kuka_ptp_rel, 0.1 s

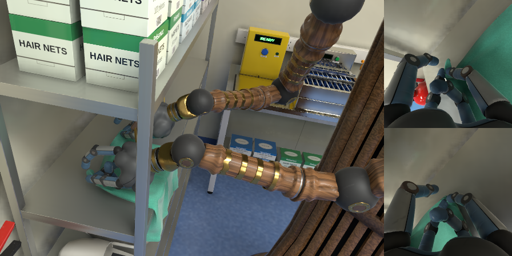R joints -39 -37 48 129 -16 -64 -126, 487 -585 985, 59 -58 -57, -40 40 -82, 0, tips 0 -45 179, 9 0 177, 0 -26 113, -10 0 179. L joints -73 27 35 79 -5 -45 78, 652 -413 985, 58 -61 -55, -73 -68 -1, 0, tips 0 5 176, 44 0 179, 9 -10 183, 26 0 114. Torso joints 503. Camera 857 203 1571, -54 -65 -54, -81 57 12

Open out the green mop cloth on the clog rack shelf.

R: PTP_REL {A1 -2.53, A2 0.95, A3 3.84, A4 -1.97, A5 2.52, A6 0.50, A7 -2.06}
L: PTP_REL {A1 1.16, A2 2.58, A3 -0.06, A4 -4.07, A5 -1.33, A6 1.64, A7 0.11}
